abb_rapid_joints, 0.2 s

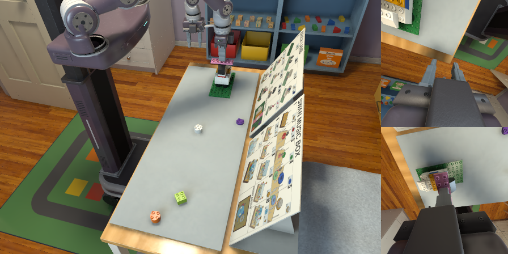R joints -41 73 -12 77 -1 41 39, 447 147 166, 1 0 -100, 4 -100 0, 0. L joints 21 38 26 125 -1 -9 -100, 286 274 147, 0 0 -100, -99 -17 0, 40. Torso joints 812. Base. Camera 674 -967 873, -24 67 -70, 96 28 -6
T_ROB_R: MoveAbsJ [-41.0,73.3,-11.7,77.4,-0.6,40.6,39.1], vmax, fine, tool0;
T_ROB_R: g_MoveTo 0.0;
T_ROB_L: MoveAbsJ [20.6,38.2,26.2,125.4,-1.0,-9.4,-99.8], vmax, fine, tool0;
T_ROB_L: g_MoveTo 39.6;
Set_torso [811.8];
Set_base [0.0,0.0,0.0];

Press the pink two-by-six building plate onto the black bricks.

T_ROB_R: MoveAbsJ [-41.0,74.0,-11.3,77.2,-0.6,39.6,39.3], vmax, fine, tool0;
T_ROB_L: MoveAbsJ [20.6,38.0,26.0,125.4,-1.1,-8.9,-99.8], vmax, fine, tool0;
Set_torso [810.4];
Set_base [0.0,0.1,0.0];
